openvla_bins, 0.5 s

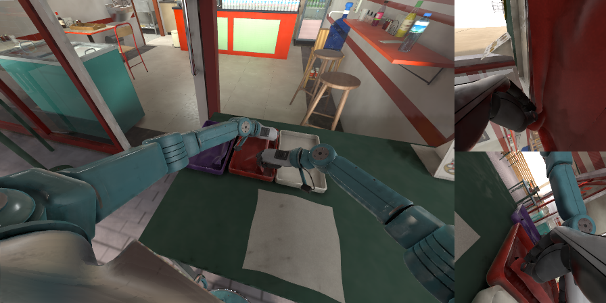R 138 51 641, -17 32 93, -90 -44 -1, 0, tips 17 44 122, 18 58 126, 4 52 124. L 186 -78 766, 23 -11 97, -96 -16 21, 0, tips 14 -45 121, 17 -57 125, 4 -54 123. Base. Head 28 46. Camera 535, 0 -69 -72

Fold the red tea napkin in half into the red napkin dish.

135 134 131 131 134 123 0 128 128 128 128 128 128 128 128 128 135 134 131 129 129 127 0 128 128 128 128 128 128 128 128 128 128 128 128 128 128
